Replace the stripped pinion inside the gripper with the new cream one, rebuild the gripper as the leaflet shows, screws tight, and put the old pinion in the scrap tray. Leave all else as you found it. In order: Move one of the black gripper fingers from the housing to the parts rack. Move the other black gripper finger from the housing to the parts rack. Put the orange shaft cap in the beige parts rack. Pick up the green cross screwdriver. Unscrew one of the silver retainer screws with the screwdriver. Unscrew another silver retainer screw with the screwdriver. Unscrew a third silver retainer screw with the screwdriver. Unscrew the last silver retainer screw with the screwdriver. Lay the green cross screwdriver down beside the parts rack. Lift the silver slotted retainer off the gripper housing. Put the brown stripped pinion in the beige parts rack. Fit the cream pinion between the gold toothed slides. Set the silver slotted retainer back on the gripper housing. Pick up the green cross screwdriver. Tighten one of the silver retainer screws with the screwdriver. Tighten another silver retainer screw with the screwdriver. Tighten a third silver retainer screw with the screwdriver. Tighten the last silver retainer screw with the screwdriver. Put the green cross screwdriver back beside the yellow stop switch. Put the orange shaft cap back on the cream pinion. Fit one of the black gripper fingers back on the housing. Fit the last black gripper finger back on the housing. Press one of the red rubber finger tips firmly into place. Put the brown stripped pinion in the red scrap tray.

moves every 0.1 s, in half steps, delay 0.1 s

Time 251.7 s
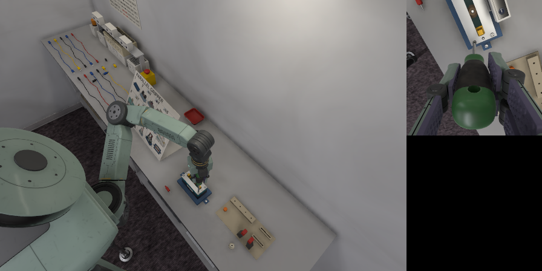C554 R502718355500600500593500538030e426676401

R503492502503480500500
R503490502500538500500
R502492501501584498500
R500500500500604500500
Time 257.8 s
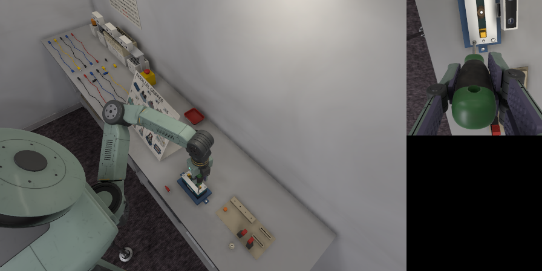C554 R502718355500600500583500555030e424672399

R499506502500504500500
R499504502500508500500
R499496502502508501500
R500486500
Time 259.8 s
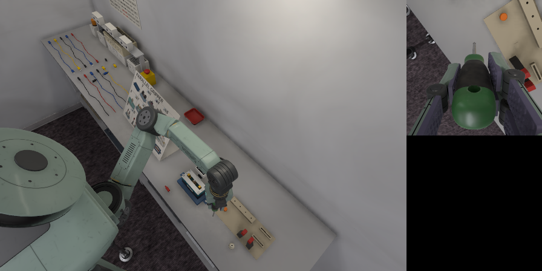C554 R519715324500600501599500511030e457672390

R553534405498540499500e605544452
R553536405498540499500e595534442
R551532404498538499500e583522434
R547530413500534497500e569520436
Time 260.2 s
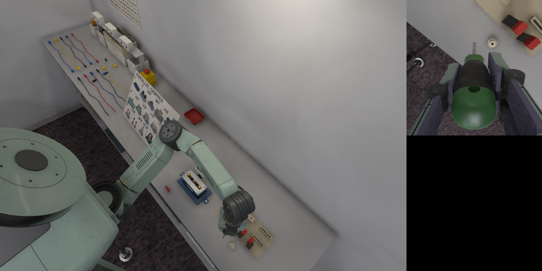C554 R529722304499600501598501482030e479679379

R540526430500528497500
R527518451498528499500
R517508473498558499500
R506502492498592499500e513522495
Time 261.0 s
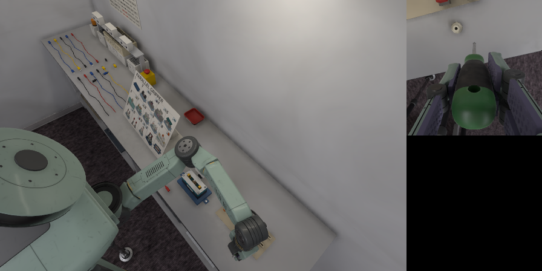C554 R537727290500600500535500406030e493687366

R500500500500612500500e500500500
R500498500500612500500
R500498500500616500500e506512499
R500504500500608500500e500500500
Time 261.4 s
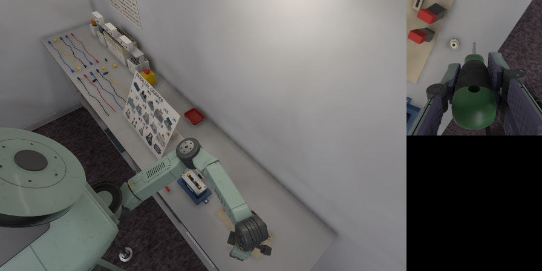C554 R537727290500600500456500410030e494689366

R500524500500568500500e494492505
R499542502500528500500e494500508
R499546502
R500536500
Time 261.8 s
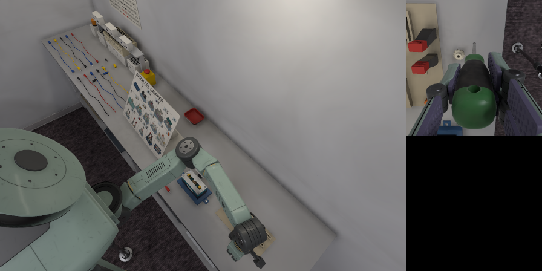C554 R537733290500600500424500435030e494690367

R501524498
R505518493
R517512480
R534514463
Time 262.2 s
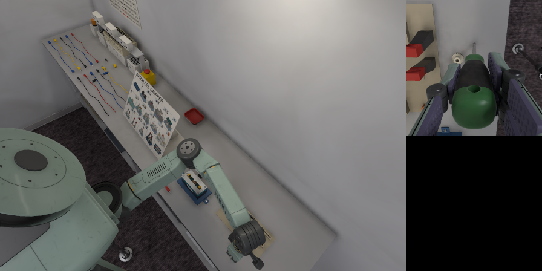C554 R537737289500600500424500435030e494692367

R547522447
R552532441
R552544441
R548552446
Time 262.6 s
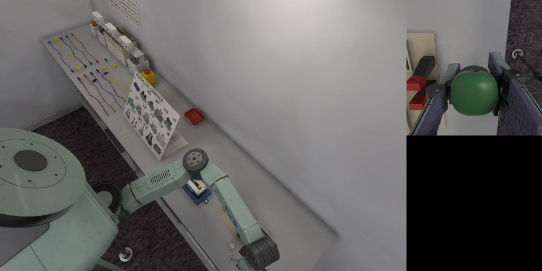C554 R547740278499600501424500435030e500693356

R545560451
R543564452
R536568459
R530572465
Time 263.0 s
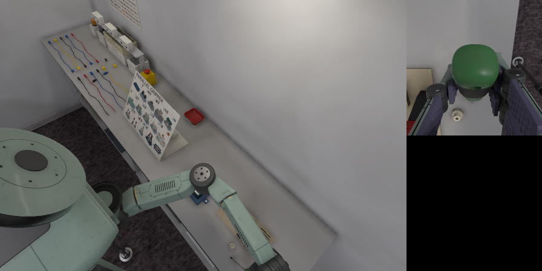C554 R556752268499600501424500435030e506698344

R524572473
R517566480
R511554488
R506540492
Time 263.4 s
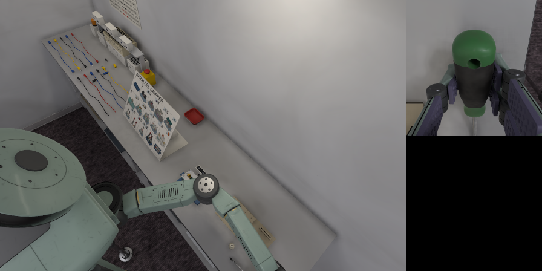C554 R560766263499600501424500435030e509706337

R503524495
hold
hold
hold
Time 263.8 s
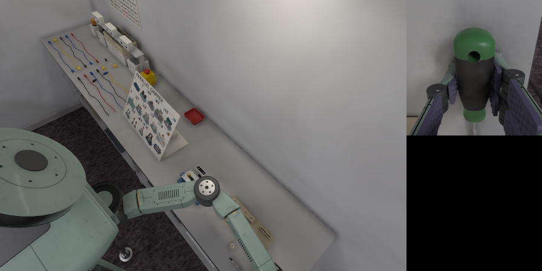C554 R560770262499600501424500435030e510708336

R502502501498500499522
hold
hold
hold
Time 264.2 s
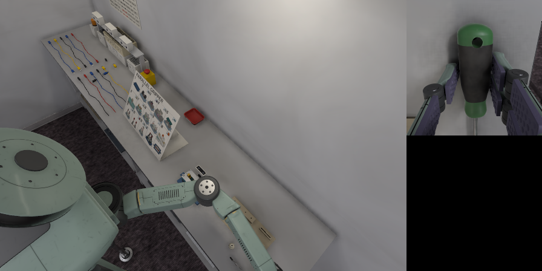C554 R561770262500600500424500436039e510708337

hold
hold
hold
hold
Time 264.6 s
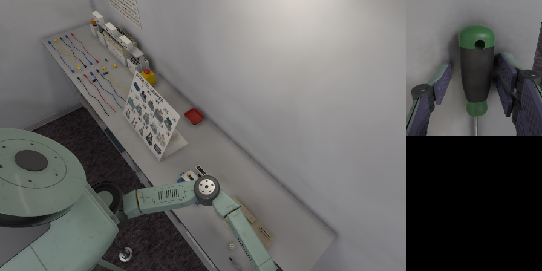C554 R561770262500600500424500435052e509708337

R500474500
R500448500
R500418500
R498410499
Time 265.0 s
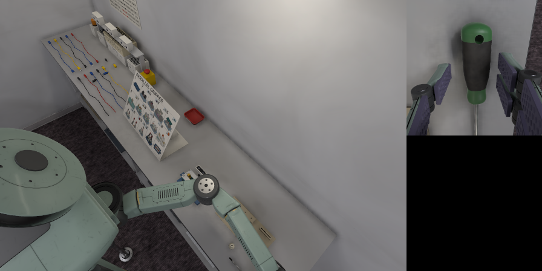C554 R561763263500600500424500435052e509706337

R498418503
R495438507
R490460517
R484476530500500500505
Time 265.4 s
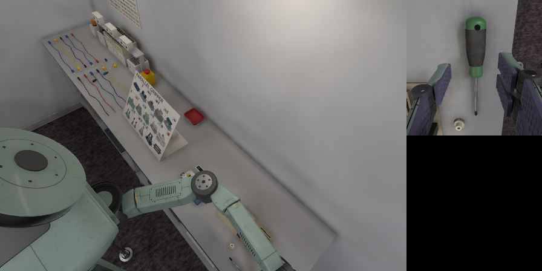C554 R560747263500600500424500435052e508698336

R470490552
R459496572500500500509
R450500585e469502593
R447500592502500501504e461506597
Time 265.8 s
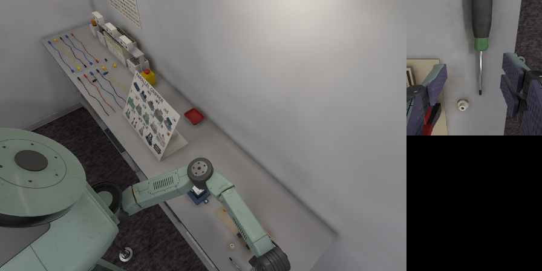C554 R553745275501600500424501435061e504695348

R442500599
R443500597500500503505
R444502597
R442502599500500503503
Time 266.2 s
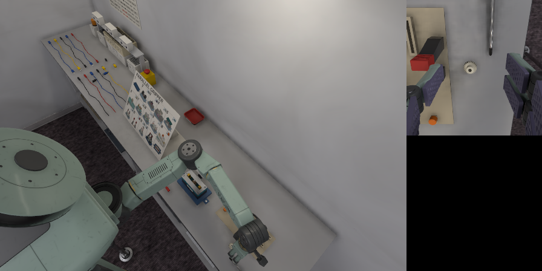C554 R542745296501600500424501435069e495696369

R442502599
R442500599
R442500599
R443500597
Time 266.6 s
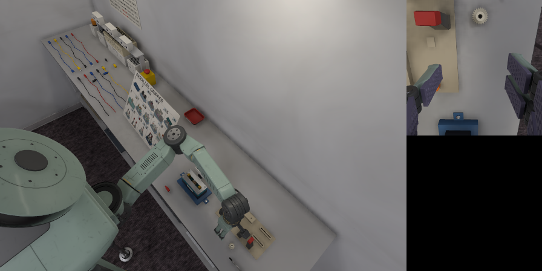C554 R530745316501600500424501435071e479697387

R444500600
R444500600e395492555
R444502597e390488547
R444502597
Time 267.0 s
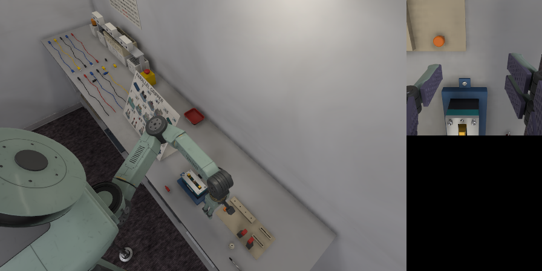C554 R518745337501600500424501435071e459698400

R445500596
R449500589
R458500573e416498514
R470500552e433476504
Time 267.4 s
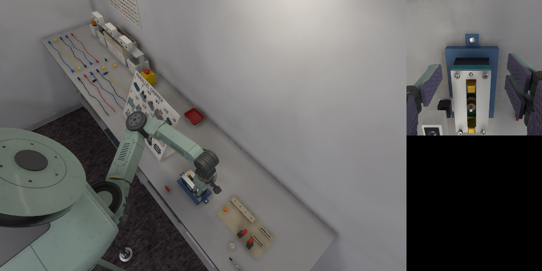C554 R507745356501600500424500435071e437700408

R483500527e461476499
Re486488500
hold
hold
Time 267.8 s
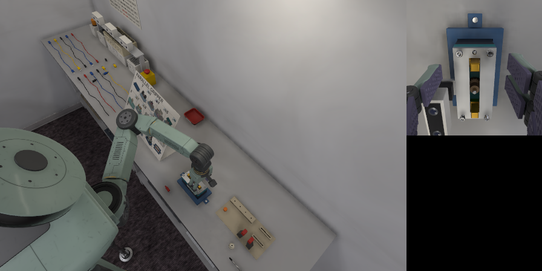C554 R504745361500600500424500436071e428697409

R501520498
R501540498
R500548500
R500540500
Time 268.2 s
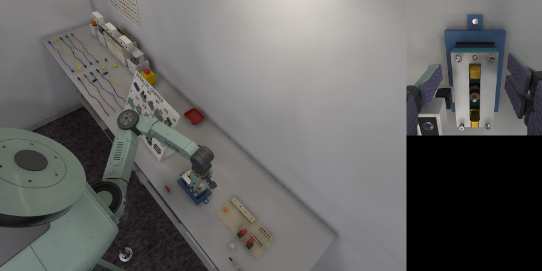C554 R504751361500600501424500435071e429698409

R500526500
hold
hold
R500498500498500499460
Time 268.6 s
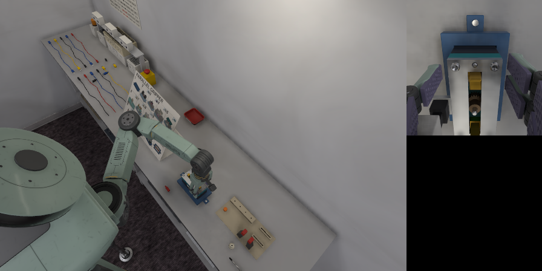C554 R504755361500600500424500435071e429701410

R500500500500500500460
R500500500500500500460
R500500500500500500460
R500500500500500500460
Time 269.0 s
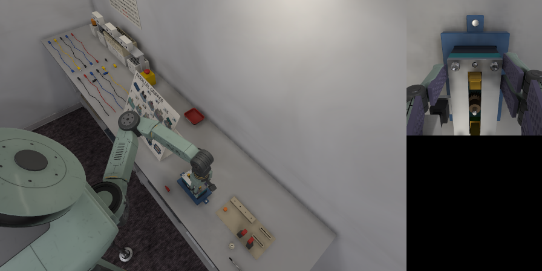C554 R504755361500600500424500435058e428701410

R500500500500500500490
R500500500500500500490
R500500500500500500490
hold
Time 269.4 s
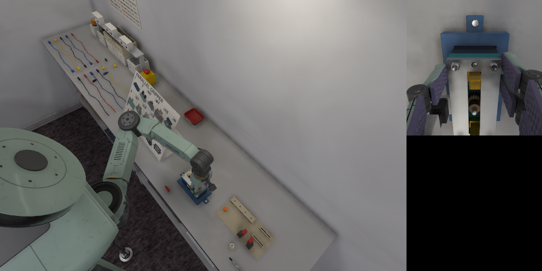C554 R504755361500600500424500435057e428701410

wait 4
R500496500
R500490500
R500486500
R499488502
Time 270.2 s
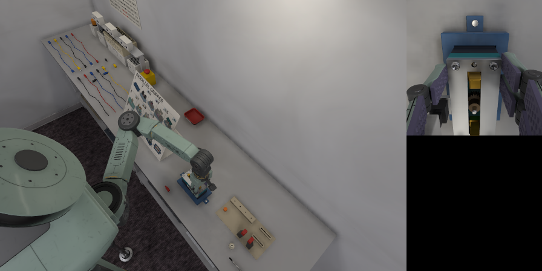C554 R504754361500600500424500435057e428701410

R500492500
R500494500
hold
hold
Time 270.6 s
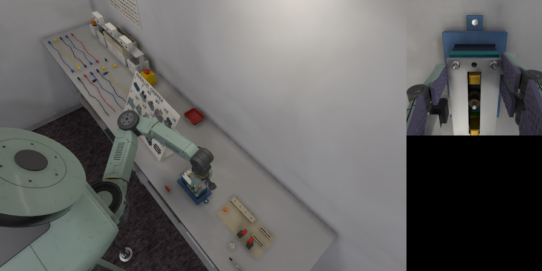C554 R504753361500600500424500435057e428700409

R500478500
R500458500
R501450498
R502456494
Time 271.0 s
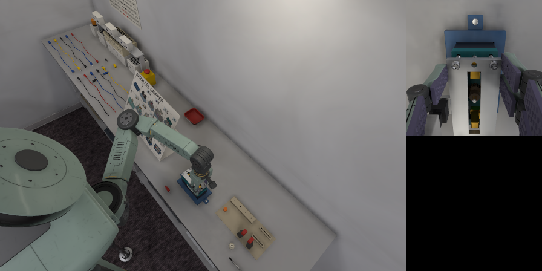C554 R504748361500600500424500435057e428698409

R507462480
R513468465
R520474441
R525480420
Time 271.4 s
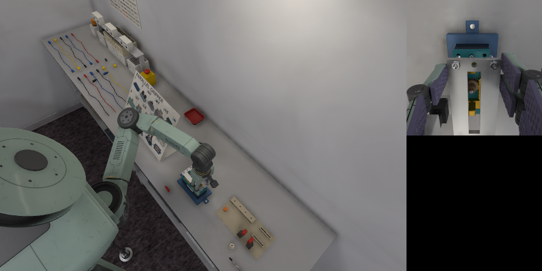C554 R505740357500600500424500435057e432693407

R528490412
R529496410
R528500415
R525502420
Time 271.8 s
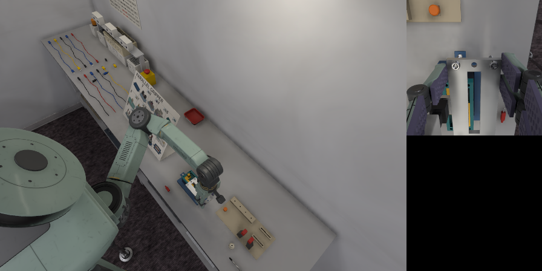C554 R511738339500600500424500435057e447687402

R525510422
R523522426
R519532438
R515540454
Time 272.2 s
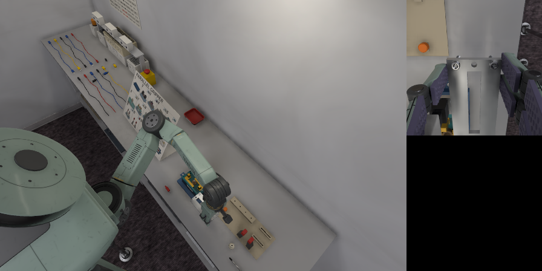C554 R516740323500600500424500435057e461683394

R510550473
R506562485
R502572494
R498574499
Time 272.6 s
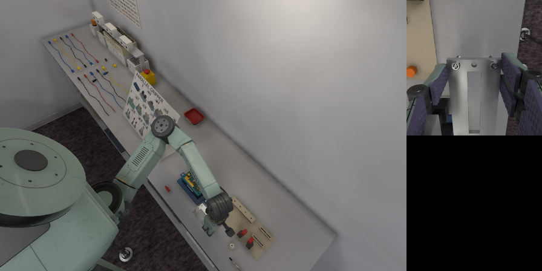C554 R519751316500600500424500435057e469686391

R499562502
R500550500
R500536500
R500528500
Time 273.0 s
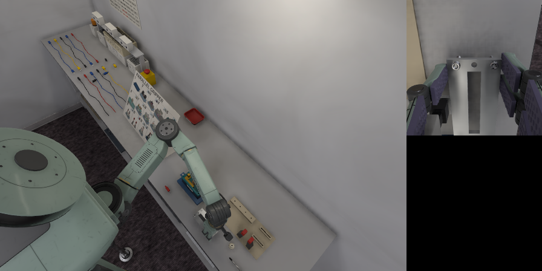C554 R519765315500600500424500435057e471692392

R500526500
R500524500
hold
R500502500
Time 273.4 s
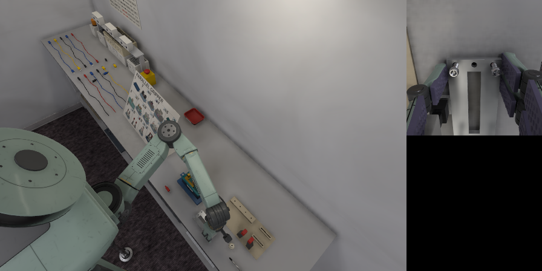C554 R519771315500600500424500435057e472695392

hold
hold
R500502500500498500515
hold
hold
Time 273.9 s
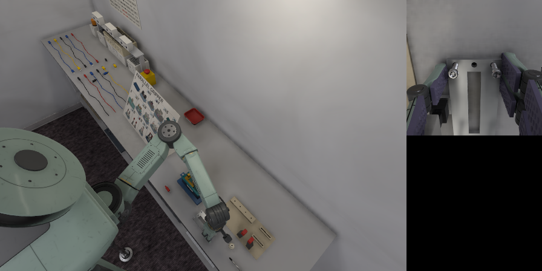C554 R518771315500600500424500435059e472695392

hold
hold
hold
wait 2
R500476500
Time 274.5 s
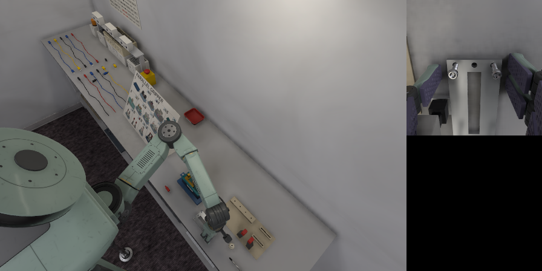C554 R519771315500600500424500435072e472695392

R500448500
R499424502e487470498
R499416502500500500497e487472498
R497418508
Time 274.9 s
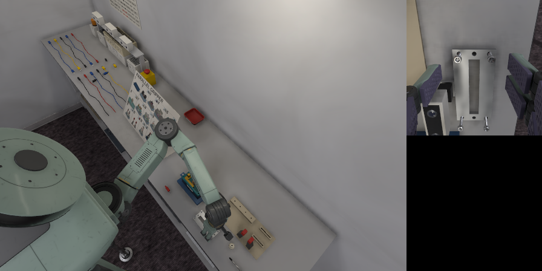C554 R518759315500600500424500435072e471691392

R493424517502500501493
R487436532
R482450546500500500492
R473464566
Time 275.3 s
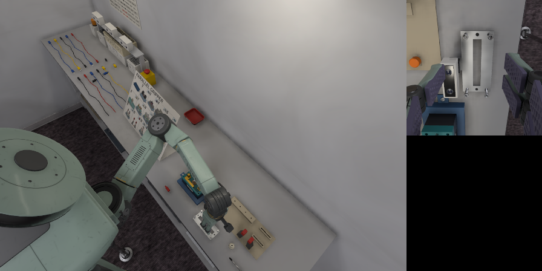C554 R517745320501600500424501435064e465685393

R466476583500500500486
R459488596500500503500
R458498600500500503485
R460502602
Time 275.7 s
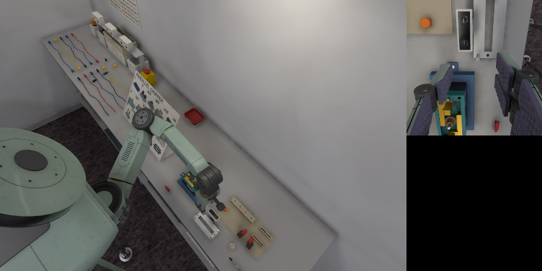C554 R509740338500600500424500435047e448687401

R458502605502500501486
R456502604
R459504596502500501490
R470508577
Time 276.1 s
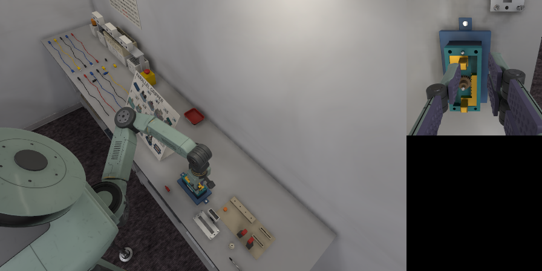C554 R501740359500600500424500435029e428693408

R478510555
R489514529
R496518512
R500514500
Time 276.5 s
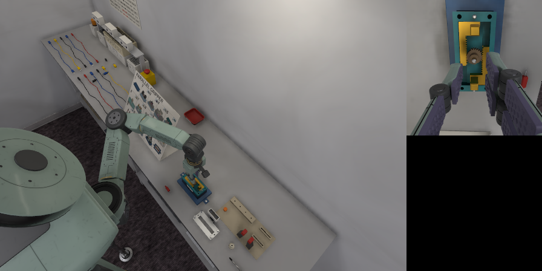C554 R497743369500600500424500435026e417697409

R501506498500500500500
hold
hold
R499520502
R499542502
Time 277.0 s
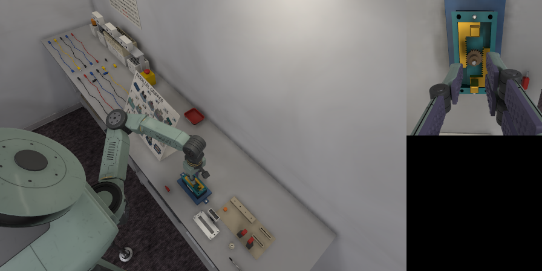C554 R497744369500600500424500435026e417698409

R497552500
R500544500
R500526500
hold
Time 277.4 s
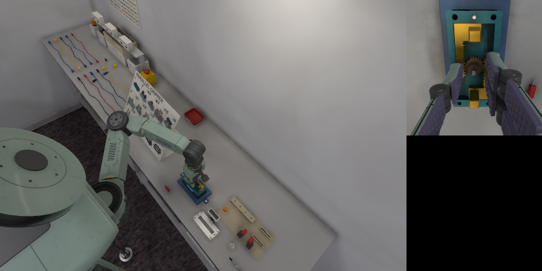C554 R497753369500600500424500435026e416702410

hold
R500500500500502500474
hold
hold
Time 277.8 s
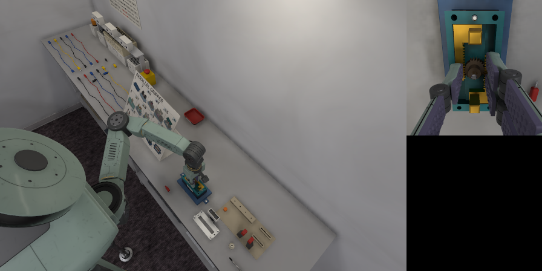C554 R497754370500600500424500435025e416703410

hold
hold
hold
hold
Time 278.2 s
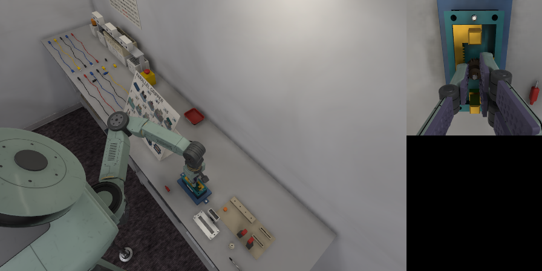C554 R497754370500600500423500436011e416703410

hold
hold
hold
R500478500
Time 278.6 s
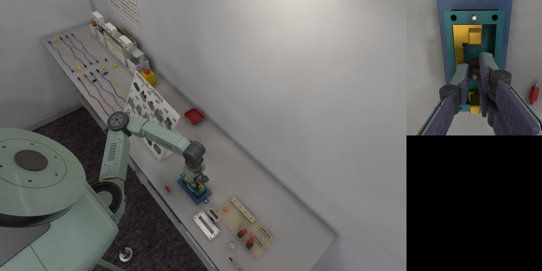C554 R497754370500600500423500436010e416703410

R500456500
R501448498
R505456493
R517464483
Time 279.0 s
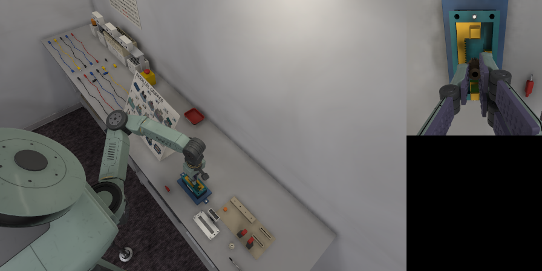C554 R497747369500600500424500436010e417699409

R529470469
R549474449
R565482433
R573490424e603480482
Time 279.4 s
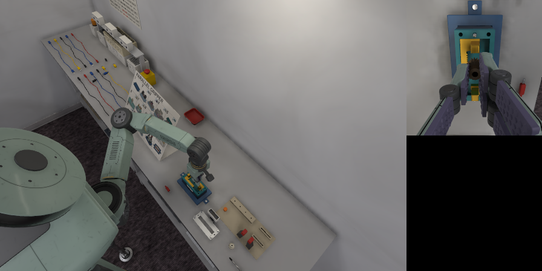C554 R503741363500600500424500436010e426694408

R575498421
R578500421
R578500421500498497500
R575504421
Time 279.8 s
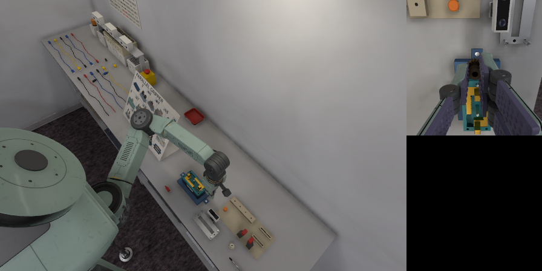C554 R518739347499600500424499436010e448689402

R572510426
R565520433
R551530448
R537542462
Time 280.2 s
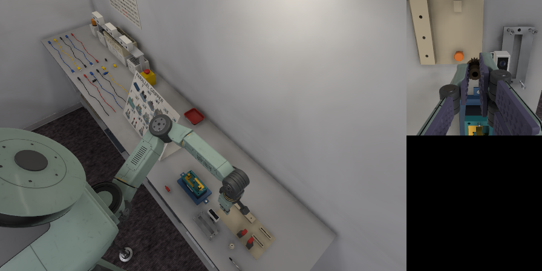C554 R533741331499600500424500435010e467688393

R526552474
R514562488
R506570495
R500570500
